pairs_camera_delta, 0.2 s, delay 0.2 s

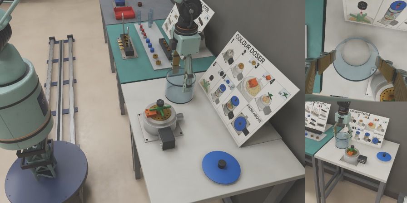R 127 -100 1133, -1 74 68, 26 65 -71, 133. Base. Camera 786, 1 -73 -68

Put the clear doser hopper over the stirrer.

position x=+0 y=-23 z=-21 rotation rx=+0.1 ry=+0.0 rz=+0.0 grip=-23
